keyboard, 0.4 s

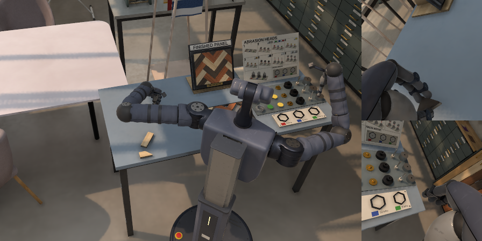R 788 1170 1399, 0 100 0, 47 0 88, 96, tips 15 -12 123, 21 106 124, 4 106 125, -13 107 122, -28 104 102. L -77 1467 1560, -1 100 0, -39 0 -92, 13, tips 15 -30 124, 24 -57 126, 6 -59 125, -10 -41 58, -21 -40 53. Base. Camera 1530, 3 72 69, 100 -5 0

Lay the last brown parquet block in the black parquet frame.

L> d84 r1 w7 e26 x13 ring -1 -1 -1 little 0 -1 -1
